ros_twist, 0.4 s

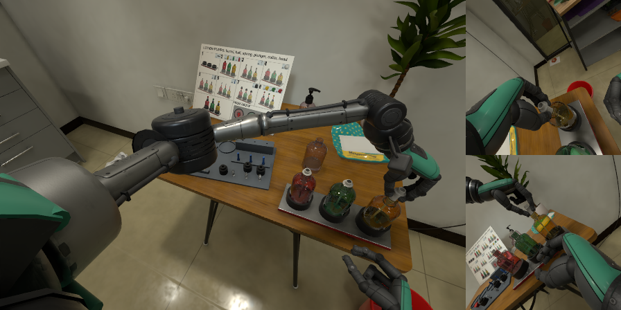R 376 -101 818, 53 84 -14, 84 -54 0, 15, tips 15 32 124, 23 61 125, 6 62 125, -10 40 66, -22 39 60. L 512 -145 906, 1 -2 -100, -20 98 -2, 4, tips 15 -36 124, 24 -58 126, 6 -53 125, -10 -41 61, -22 -40 55. Base. Head 27 39. Camera 128 39 1303, 61 35 -71, 45 -89 -5

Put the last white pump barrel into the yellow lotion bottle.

right_twist: {linear: {x: 0.000, y: 0.000, z: 0.000}, angular: {x: 0.00, y: 0.00, z: 0.00}}
right_gripper: {position: 0.015}
right_thumb: {thumb_x: 0.000, thumb_y: 0.000, thumb_z: 0.000}
right_index: {index_x: 0.000, index_y: 0.000, index_z: 0.000}
right_middle: {middle_x: 0.000, middle_y: 0.000, middle_z: 0.000}
right_ring: {ring_x: 0.000, ring_y: 0.000, ring_z: 0.000}
right_little: {little_x: 0.000, little_y: 0.000, little_z: 0.000}
left_twist: {linear: {x: 0.000, y: -0.001, z: -0.001}, angular: {x: 0.00, y: 0.00, z: 0.00}}
left_gripper: {position: 0.009}
left_thumb: {thumb_x: -0.005, thumb_y: 0.017, thumb_z: 0.001}
left_index: {index_x: 0.003, index_y: -0.017, index_z: 0.001}
left_middle: {middle_x: 0.000, middle_y: -0.008, middle_z: -0.002}
left_ring: {ring_x: 0.000, ring_y: 0.000, ring_z: 0.000}
left_little: {little_x: 0.000, little_y: 0.000, little_z: 0.000}
cmd_vel: {linear: {x: 0.000, y: 0.000}, angular: {z: 0.000}}
head: {pan: 0.00, tilt: 0.00}
